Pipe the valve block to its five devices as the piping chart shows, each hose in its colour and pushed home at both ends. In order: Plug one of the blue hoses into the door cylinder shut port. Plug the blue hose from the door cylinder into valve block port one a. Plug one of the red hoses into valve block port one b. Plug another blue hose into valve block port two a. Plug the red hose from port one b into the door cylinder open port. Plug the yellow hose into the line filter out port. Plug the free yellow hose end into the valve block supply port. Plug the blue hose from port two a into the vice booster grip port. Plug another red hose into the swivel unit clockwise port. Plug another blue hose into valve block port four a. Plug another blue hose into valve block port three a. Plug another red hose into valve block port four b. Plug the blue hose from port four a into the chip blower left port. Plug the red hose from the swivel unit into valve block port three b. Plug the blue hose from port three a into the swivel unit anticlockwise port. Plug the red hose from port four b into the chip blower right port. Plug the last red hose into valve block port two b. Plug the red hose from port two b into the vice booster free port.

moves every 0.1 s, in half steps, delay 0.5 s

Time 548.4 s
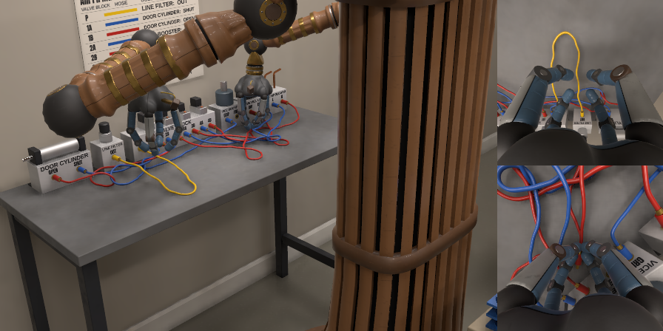C524 R496686768491599487437505578004t500492680i512503681m501516677r482498677e598581754 L431657652500600500496500400042t500531679i530500679m500469679r469500679e408597551

Rt500511494i481496489m500489494r510501495
R501498496t500511493i480496488m499488493r510501494
R502488494505500497500t500512493i479496488m500487493r510502495
R503476490510500495500t500513492i478496486m500486492r511501494
R506462487513496491500i477496486m500485491r511501494
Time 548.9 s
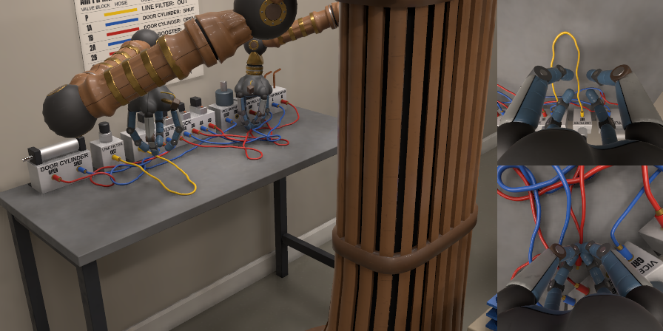C524 R496686768492599487437505578001t500494679i511504680m501515677r483499677e598581754 L431657652500600500496500400042t500531679i530500679m500469679r469500679e408597551

R507458485514494489500t500513492i477496485e481458509
R506460487513494491500r511501493e483458507
R505470489510494495500i478496486r510501494e488470505
R504484493
hold
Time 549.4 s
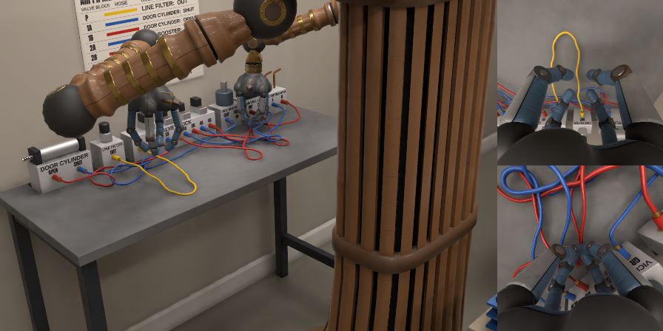C524 R497683767494599492437503578000t500495678i510504680m500514677r486499675e598579755 L431657652500600500496500400042t500531679i530500679m500469679r469500679e408597551

hold
hold
hold
R504498495501490498500
R505498491502480499500
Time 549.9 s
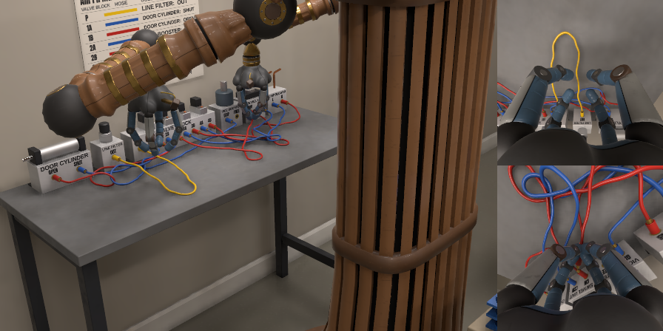C524 R498676765500600500433500575000t500495678i510505680m500514677r486499675e597570757 L431657652500600500496500400042t500531679i530500679m500469679r469500679e408597551

R506500487506470502500
R508500486506462502500i478495486
R509500484506456502500t500514491i476495484m500484490r512501492e499490502
R509502484506454502500t500516489i472495481m500480487r516501490e501486502
R508502488506456502500t500519487i468495477m500477484r520501487
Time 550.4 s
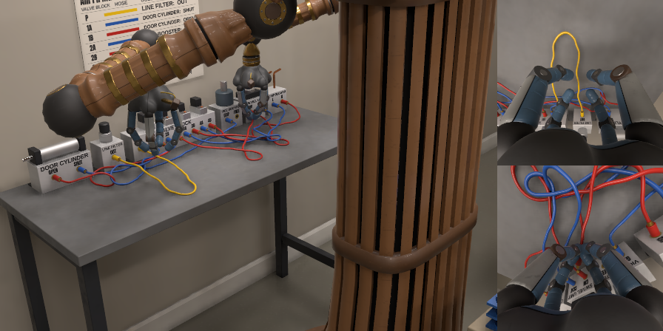C524 R498676764500600500430500571000t500495678i510505680m500514677r486499675e596569757 L431657652500600500496500400042t500531679i530500679m500469679r469500679e408597551

R505502489504458501500t500521485i465495474m501473481r523501484
R502502494504460501500t500523483i462495470m501470478r526501481
R496504501501462502500t500525481i460495467m501468475r528501479
R488508511498470499500i459494466m501467475e484502499
R482510518497480497500r528502479e469502499
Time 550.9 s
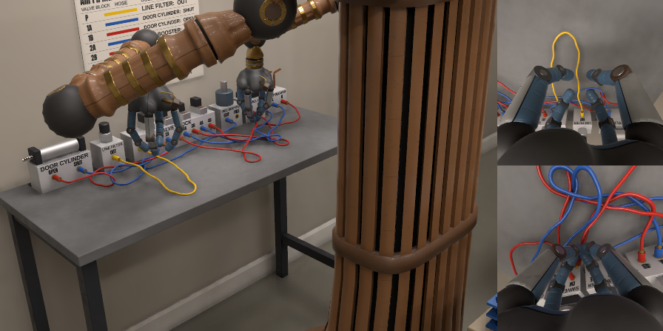C524 R500677761498600506408496539000t500495678i510505680m499514677r486499675e599567757 L431657652500600500496500400042t500531679i530500679m500469679r469500679e408597551

R480510519t500523484i462494470m501470478r526502482
R483508514499498498500t500517488i469494478m501477485r519502488
R491502508t500512493i477494485m501485491r511502494
Rt500511494i478494487m501486492r510502495
Rt500511493
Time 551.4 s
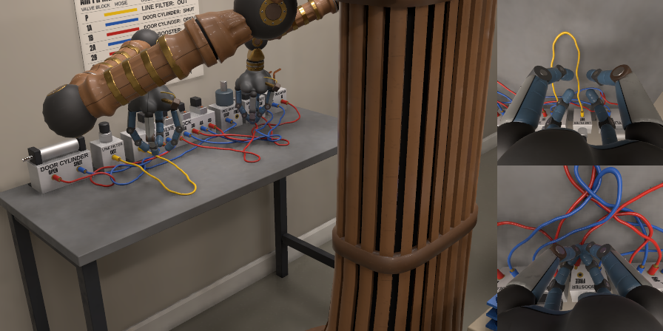C524 R498678762495600505400495506000t500496677i510506680m499513676r487498674e599566757 L432657652500600500496500400042t500531679i530500679m500469679r469500679e408597551

Ri478495486
Rt500512493r511501494
hold
hold
R500498500
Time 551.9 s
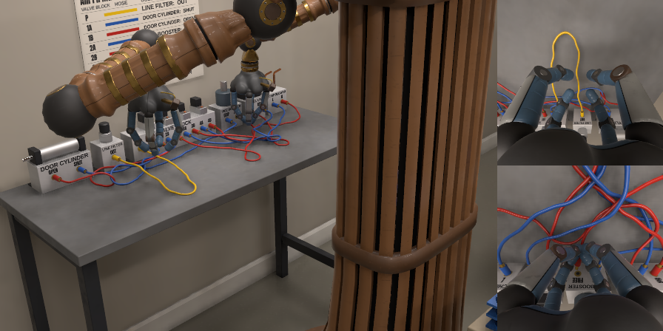C524 R495680765497600504400496504000t500496678i510505680m499514677r486499675e593567757 L431657652500600500496500400042t500531679i530500679m500469679r469500679e408597551

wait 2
R502498499
hold
R502496501498498499500
R501494502498494499500
R501492504499492498500
R500488506497488497500
R501488504495488496500
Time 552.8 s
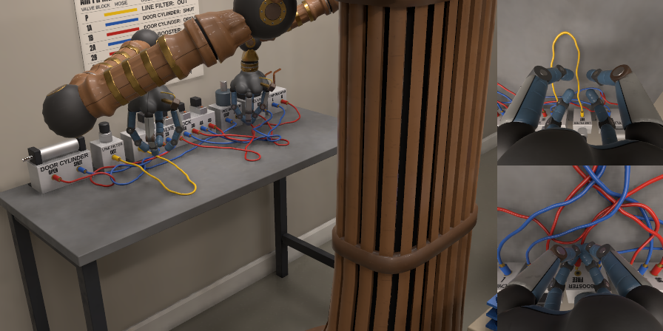C524 R495680765497600504400496504000t500496678i510505680m499514677r486499675e593567757 L431657652500600500496500400042t500531679i530500679m500469679r469500679e408597551

R501490504497490495500
R501492504497490497500
R499492502499492498500
R502494501499496498500
hold
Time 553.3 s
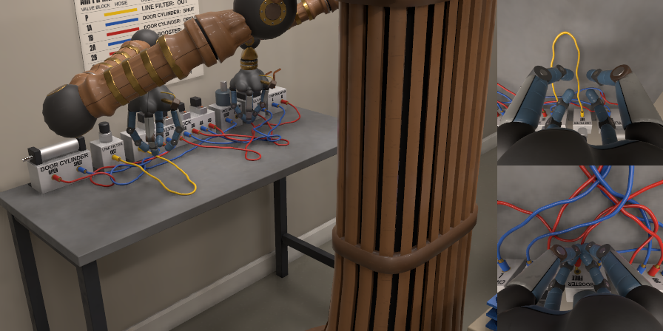C524 R495678766498600502400498498000t500496678i510505680m499514677r486499675e593567757 L431657652500600500496500400042t500531679i530500679m500469679r469500679e408597551

hold
hold
R498500499
hold
R498500499
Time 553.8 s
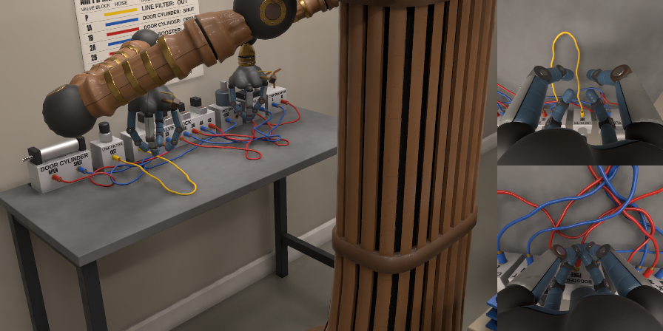C524 R495676767501600499401501490000t500496678i510505680m498514677r486499675e591566757 L431657652500600500496500400042t500531679i530500679m500469679r469500679e408597551

R498500501
R498500501
R498500501
R497502503
R496504505
R496504505e486502498
